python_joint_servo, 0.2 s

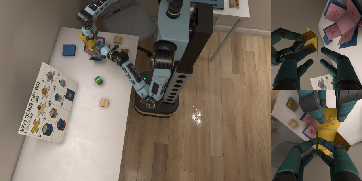R joints 87 1 -82 65 75 -105 15, 522 2 1043, 7 -21 -97, 69 72 -10, 0, tips 19 -3 130, 19 8 131, -19 6 130, -19 -6 130. L joints -3 29 -27 135 7 -49 7, 483 78 1016, 82 -42 -37, -23 36 -91, 20, tips 18 18 131, 19 -18 131, -19 -18 131, -19 18 131. Torso joints 753. Base. Camera 165 760 2118, 3 -37 -93, -99 -13 2
right.servo_j([1.521, 0.012, -1.437, 1.133, 1.302, -1.825, 0.265])
right.gripper.move(0.000)
right.move_thumb(0.019, -0.003, 0.130)
right.move_index(0.019, 0.008, 0.131)
right.move_middle(-0.019, 0.006, 0.130)
right.move_ring(-0.019, -0.006, 0.130)
left.servo_j([-0.058, 0.511, -0.469, 2.350, 0.119, -0.859, 0.126])
left.gripper.move(0.020)
left.move_thumb(0.018, 0.018, 0.131)
left.move_index(0.019, -0.018, 0.131)
left.move_middle(-0.019, -0.018, 0.131)
left.move_ring(-0.019, 0.018, 0.131)
torso.move(0.753)
base.move(0.000, 0.000, 0.000)

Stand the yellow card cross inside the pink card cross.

right.move_thumb(0.019, 0.012, 0.121)
right.move_index(0.019, -0.015, 0.118)
right.move_middle(-0.019, -0.011, 0.121)
right.move_ring(-0.019, 0.011, 0.122)
left.servo_j([-0.059, 0.511, -0.469, 2.350, 0.119, -0.858, 0.126])
left.gripper.move(0.011)
left.move_thumb(0.018, 0.014, 0.131)
left.move_index(0.019, -0.013, 0.131)
left.move_middle(-0.019, -0.013, 0.131)
left.move_ring(-0.019, 0.013, 0.131)
